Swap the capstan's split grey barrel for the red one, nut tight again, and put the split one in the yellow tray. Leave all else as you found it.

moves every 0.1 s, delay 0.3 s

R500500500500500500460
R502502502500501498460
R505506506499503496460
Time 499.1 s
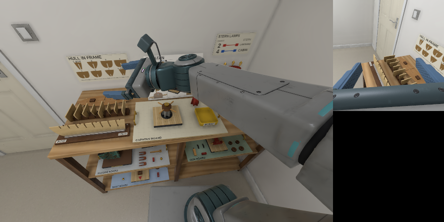C545 R459552337409525533527476593110e544525237

R510514513498506492469
R515522519497509487500
R520531526496512481500
R526538532493514476500
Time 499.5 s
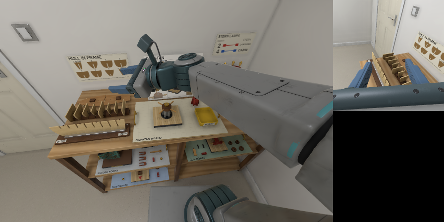C545 R461555340412531536529476592045e543525237

R530541536490516474500
R532543536488516475500
R532542535486516476500
R533542534484516477500
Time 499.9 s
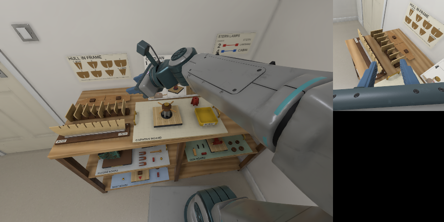C545 R471570352434559546539474589046e537523242

R533542533482515478500
R533541532481515480500
R531540532479514482500
R529540531478513484500
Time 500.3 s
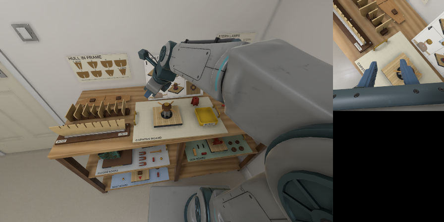C545 R484587366467585541550479584046e531521260

R524540530479511487500
R518539529481507490500
R510534525485503493500
R504527520490500496500
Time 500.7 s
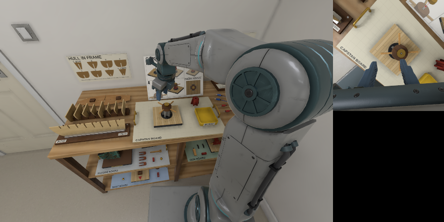C545 R496603378493599516561492578046e534525291

R500516511496499498500
R500506504499499499500
hold
hold
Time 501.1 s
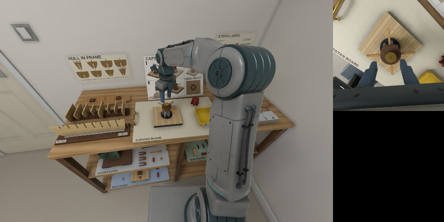C545 R498615387500600500563500578046e533533310

R500502500500500501503
R501510500
R503520500500500500495
R503523500
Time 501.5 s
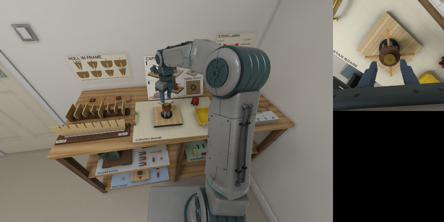C545 R498615387500600500562500578049e533533310

R501520500
R500513500
R500507500
hold
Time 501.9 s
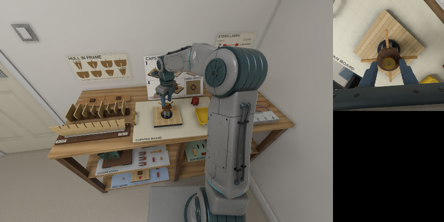C545 R499623387500600500563500578044e533535312

hold
R500500500500500500460
R500500500500500500460
R500500500500500500461
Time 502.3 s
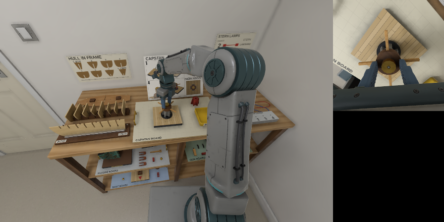C545 R499625387500600500562500578044e533535313

hold
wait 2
R500500499500492500500
R500500499500482501500
R500500500500464501500
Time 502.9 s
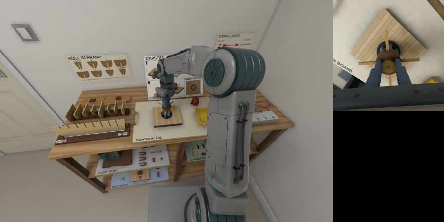C545 R499625387500600500562500578027e533535313

R500500500500449501500e513503505
R500500500500441500500
R500500500500439500500
R500500500500439501500e516505507
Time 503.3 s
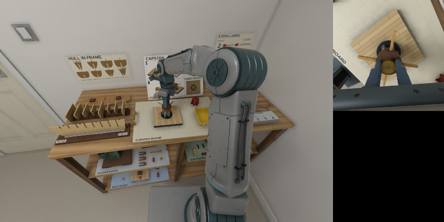C545 R499625387500600500521500598027e536535314

R500500500500439501500
R500500501500439501500
R500500501500439500500e517508509
R500500501500439500500
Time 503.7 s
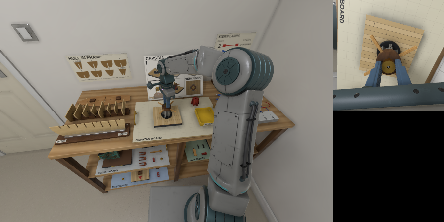C545 R499625387500600500440500580027e542537316

R500500501500439501500
R499500501500439501500e518511510
R499500501500438501500
R499499501500438501500
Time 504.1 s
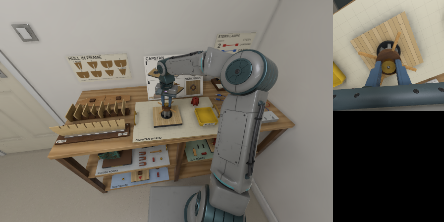C545 R499625387500600500400500506027e549540319

R499499501500439501500e519515512
R498499501500439501500
R498499501500439501500
R498499501500439501500e518519513
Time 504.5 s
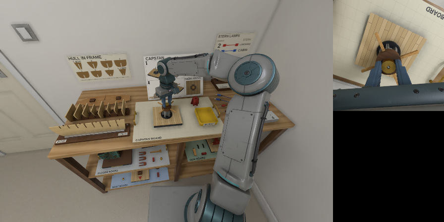C545 R500625387500600500431500427027e556545323

R498499501500439501500
R498499501500439501500
R498499500500439501500e515521514
R498499500500439501500
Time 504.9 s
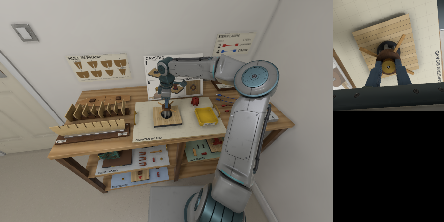C545 R500625387500600500511500401027e563552328

R498499500500439501500
R498499500500438501500e510523513
R498498500500441501500
R498498500500454500500
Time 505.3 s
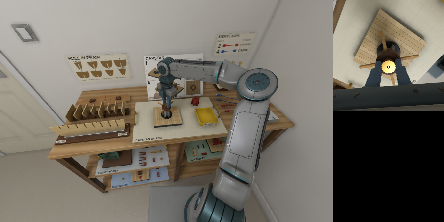C545 R500626387500600500582500443027e569560333

R499498499500470500514e504512506
R499498499500485500511
hold
R499501500500499500500
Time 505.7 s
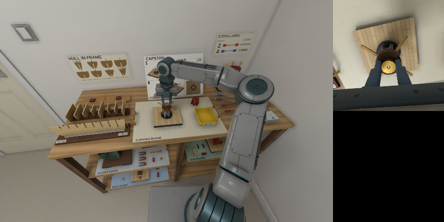C545 R499625387500600500600500506039e571567337

hold
hold
hold
R501501499500525500500
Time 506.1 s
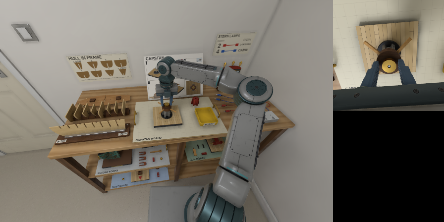C545 R499625387500600500599500511038e572568337

R501501499500550500500
R501500499500562500500e492479489
R500500500500562500500
R500500501500563500500
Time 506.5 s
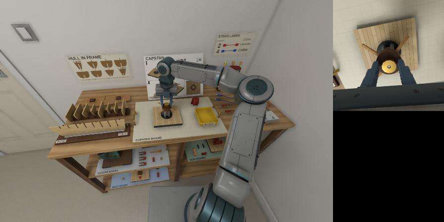C545 R499626387500600500598500478038e570564335

R500499500500563500500e487480488
R500500500500563500500
R501501500500563500500
R500499500500562500500e485481488
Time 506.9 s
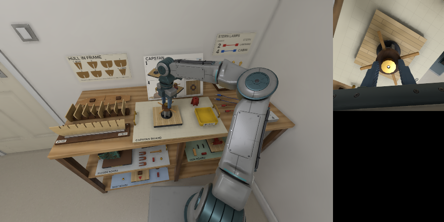C545 R499625387500600500544500410038e566556331

R500499499500562500500
R500500500500563500500
R499500500500563500500e482485489
R500499500500563500500
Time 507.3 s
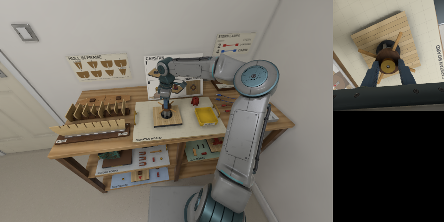C545 R499626387500600500458500409038e559548325

R501500500500562500500
R500499500500562500500e483489490
R500500500500563500500
R501500501500563500500
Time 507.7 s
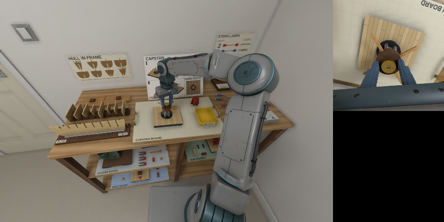C545 R499626387500600500403500475038e551542321

R499500499500562500500e484492492
R499500500500562500500
R501500500500563500500
R500499500500563499500e486495493
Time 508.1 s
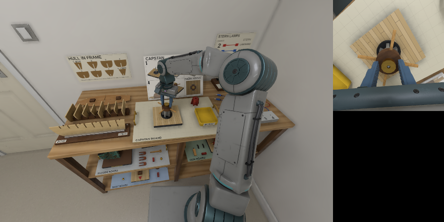C545 R499625387500600500420500560038e544538317

R500500500500563499500
R501500501500562500500
R500500500500560500500
R500499499500547500500
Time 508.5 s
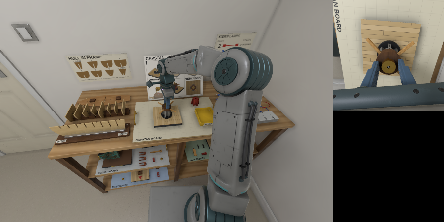C545 R499625387500600500496500600038e538536315

R500500500500531500486
R500500500500515500500
hold
hold
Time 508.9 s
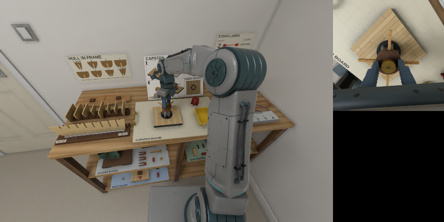C545 R499625387499600500559500580028e534535313

R500500500500495500500
R500500500500475500500e508502503
R500500500500452500500
R500500500500440500500
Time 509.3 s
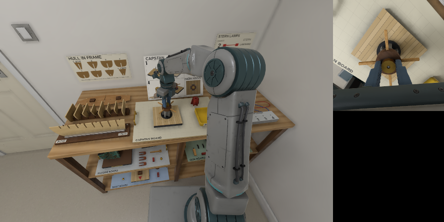C545 R499625387500600500561500579028e533535313

R500500500500438501500e515504506
R500500500500437501500
R500500500500437501500
R500501500500437500500e516506507
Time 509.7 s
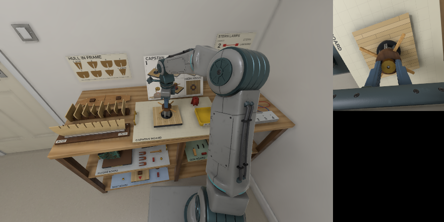C545 R499625387500600500491500600028e538536315

R500501500500437500500
R500501500500437501500
R500501500500438501500e519509509
R500501500500438500500
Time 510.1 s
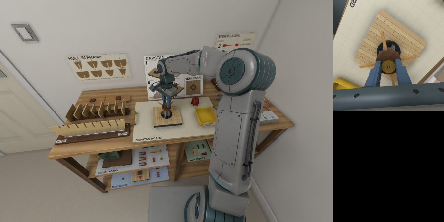C545 R499625387500600500416500555028e545538317

R500501500500437500500
R500501500500437500500e520514511
R500501500500437501500
R500501500500437501500
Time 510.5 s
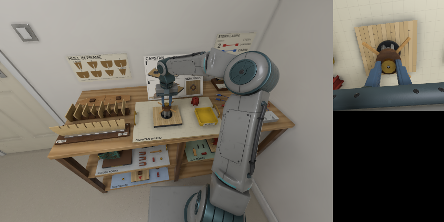C545 R499625387500600500405500470028e552542321

R500501500500437500500e518517513
R500501500500437500500
R499501500500437500500
R500501500500438500500e516521514
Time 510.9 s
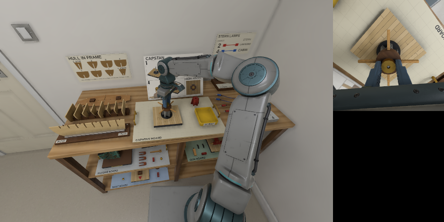C545 R500625387500600500463500407028e560548325

R500501500500438500500
R500501500500437500500
R500501500500437500500e513523513
R500501500500437500500
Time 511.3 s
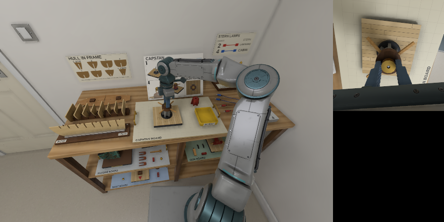C545 R499625387500600500549500413027e566556331

R500501499500440500500
R500501499500453500500e507518509
R500501499499469500515
R500501499499485500510
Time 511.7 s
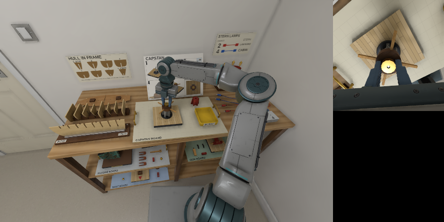C545 R500625387500600500598500482027e571564335

hold
R500500500
hold
hold
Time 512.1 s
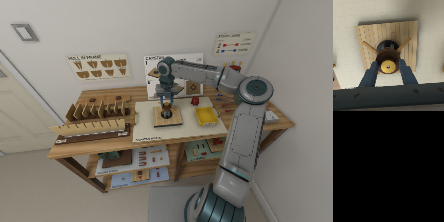C545 R499625387500600500599500511037e572568337

hold
R500500500500524500500
R500499500500549500500e494483492
R499499499500562500500
R499500500500563500500
R500500500500563500500e489479488
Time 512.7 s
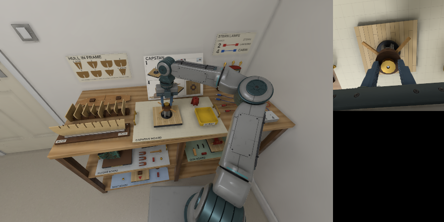C545 R500625387500600500599500489037e570565335

R500499500500563500500
R501500500500562500500
R500499500500562500500e485481488
R500500500500563500500
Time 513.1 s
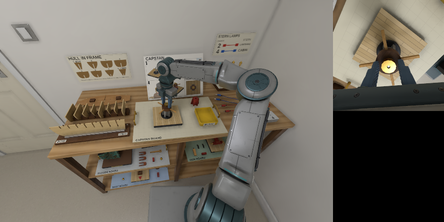C545 R499625387500600500554500416037e566556331

R500500500500563500500
R500499500500563500500e482484489
R499499500500562500500
R501500500499562500500
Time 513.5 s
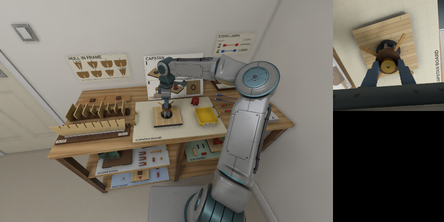C545 R499626387500600500468500405037e559548325

R500500499500563500500e482487490
R500500500500563500500
R500500500500563500500
R499499500500562500500e483492492
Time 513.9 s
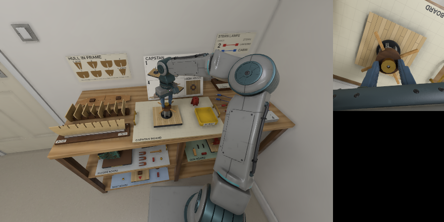C545 R499625387500600500407500464037e552542321

R500500500500562500500
R501500501500563500500
R500500500500563500500
R500499499500562500500e486495494
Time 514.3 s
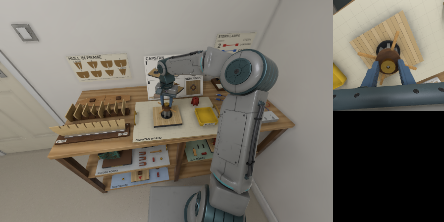C545 R499625387500600500414500550037e545538317

R500500500500562500500
R500500500500563500500
R500500500500560499500
R501500500500547499500
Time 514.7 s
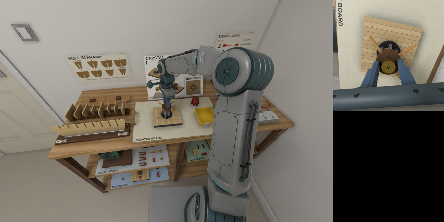C545 R499625387500600500485500599037e538536314

R500500500500531500486e497499499
R500500500500515500500
hold
hold
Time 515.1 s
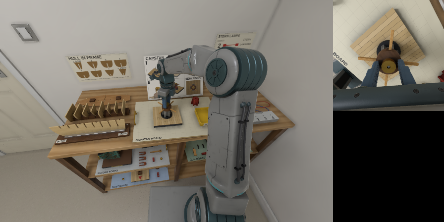C545 R499625387500600500556500583032e534535313

R500500500500496500500
R500500500500475500500
R500500500500452501500
R500500500500440501500
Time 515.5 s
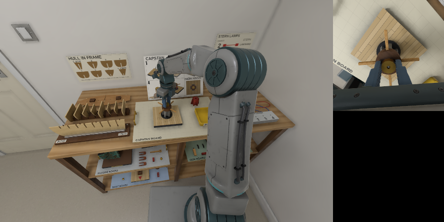C545 R499625387500600500563500578028e534535313

R500500500500438500500e515504506
R500500500500437500500
R500500500500437500500
R500500500500437500500
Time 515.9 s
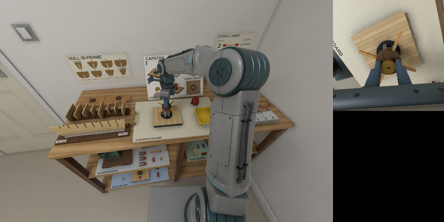C545 R499625387500600500502500600028e538536314

R500500500500437500500e518508509
R500500500499437501500
R500500500499438501500
R500500500500438500500
